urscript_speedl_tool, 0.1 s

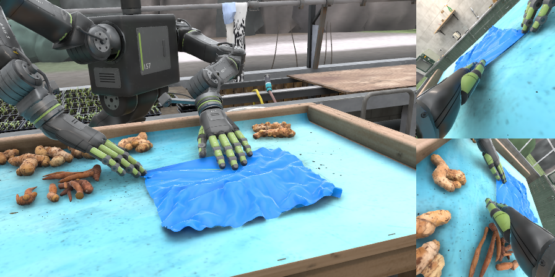R -247 287 661, -4 100 -1, 100 4 2, 28, tips 55 104 74, 27 141 100, 4 153 102, -18 145 97, -40 123 85. L 5 317 756, 7 97 -22, -25 23 94, 30, tips 55 -104 74, 27 -144 97, 5 -154 101, -18 -145 97, -40 -123 85. Camera 1181, -1 31 95, 100 5 0

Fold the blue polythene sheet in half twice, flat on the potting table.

speedl(in_tool([0.000, 0.000, 0.000, 0.00, 0.00, 0.00]), a=5) # right
rq_move(219) # right
set_thumb([0.000, 0.000, 0.000]) # right
set_index([0.000, 0.000, 0.000]) # right
set_middle([0.000, 0.000, 0.000]) # right
set_ring([0.000, 0.000, 0.000]) # right
set_little([0.000, 0.000, 0.000]) # right
speedl(in_tool([0.000, 0.000, 0.000, 0.00, 0.00, 0.00]), a=5) # left
rq_move(215) # left
set_thumb([0.000, 0.000, 0.000]) # left
set_index([0.000, 0.000, 0.000]) # left
set_middle([-0.003, 0.010, 0.004]) # left
set_ring([0.000, 0.000, 0.000]) # left
set_little([0.000, 0.000, 0.000]) # left
